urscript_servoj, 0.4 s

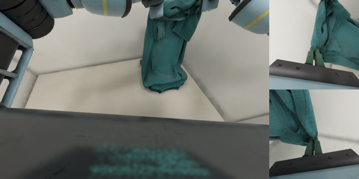R joints 113 35 -76 75 -134 62 -53, 754 -264 1234, 88 -5 -47, 47 17 87, 5. L joints 128 5 -99 75 51 -57 -1, 681 -64 1234, 88 -21 -43, -47 -17 -87, 7. Torso joints 469. Base. Camera 141 5 1374, 53 4 -85, 7 -100 0
servoj([1.9692, 0.6165, -1.3180, 1.3120, -2.3412, 1.0760, -0.9330]) # right
rq_move(244) # right
servoj([2.2378, 0.0939, -1.7237, 1.3039, 0.8892, -1.0020, -0.0101]) # left
rq_move(239) # left
set_torso([0.469])
set_base([0.000, 0.000, 0.0000])

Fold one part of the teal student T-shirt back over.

servoj([1.9842, 0.6258, -1.3157, 1.3218, -2.3069, 1.1094, -0.9567]) # right
rq_move(255) # right
servoj([2.3224, 0.0801, -1.8191, 1.3135, 0.9957, -0.9531, 0.0388]) # left
rq_move(241) # left
set_torso([0.470])
set_base([0.000, 0.000, 0.0004])
